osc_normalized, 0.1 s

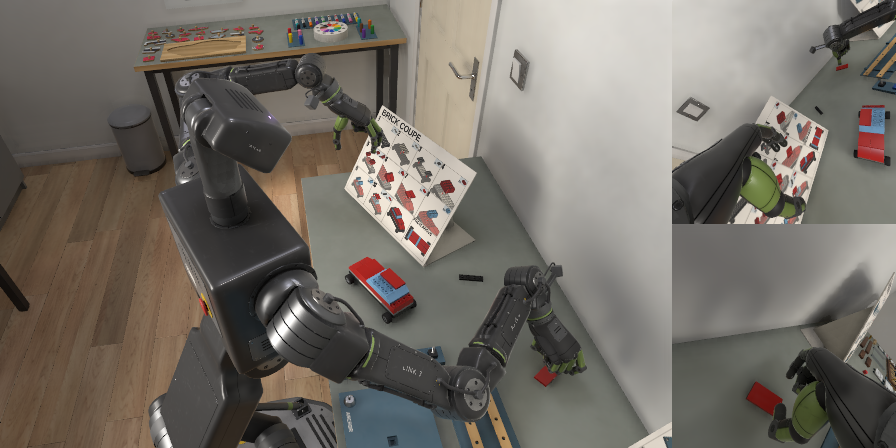R 556 -351 51, 0 -2 -100, 16 -99 2, 23, tips 16 21 107, 16 74 108, 6 43 75, -10 40 66, -21 39 59. L 445 269 327, 0 0 -100, -77 64 0, 75, tips 15 -2 124, 24 -92 125, 6 -92 125, -10 -40 66, -21 -40 59. Base. Camera -133 -657 1061, 35 65 -68, 85 -52 -5

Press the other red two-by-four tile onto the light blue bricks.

[0.000, 0.000, 0.000, 0.000, 0.000, 0.000, 0.51, 0.000, 0.000, 0.000, 0.000, 0.000, 0.000, 0.000, 0.000, 0.000, 0.000, 0.000, 0.000, 0.000, 0.000, 0.000, 0.000, 0.000, 0.000, 0.000, 0.000, 0.000, -0.57, 0.000, 0.000, 0.000, 0.000, 0.000, 0.000, 0.000, 0.000, 0.000, 0.000, 0.000, 0.000, 0.000, 0.000, 0.000, 0.000, 0.000, 0.000]
